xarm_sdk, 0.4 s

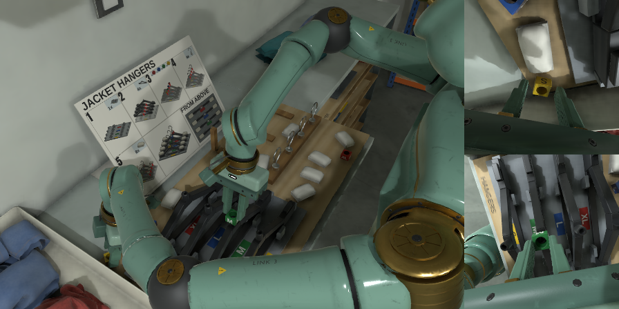R 413 145 149, 0 18 -98, 100 0 0, 24. L 630 323 36, 16 26 -95, -84 54 0, 42. Base. Camera 132 580 807, 40 -60 -69, -84 -54 -1
right.set_servo_cartesian([413.2, 144.9, 148.8, -180.0, -10.2, 90.3])
right.set_gripper_position(184)
left.set_servo_cartesian([629.6, 322.9, 36.3, 179.8, 17.8, -123.1])
left.set_gripper_position(327)
base.move(0.0, 0.0, 0.0)

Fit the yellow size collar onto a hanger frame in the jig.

right.set_servo_cartesian([413.1, 145.2, 133.2, -180.0, -10.2, 90.2])
right.set_gripper_position(1)
left.set_servo_cartesian([632.0, 324.2, 28.6, 179.9, 18.0, -123.4])
left.set_gripper_position(0)
base.move(0.1, 0.1, 0.0)
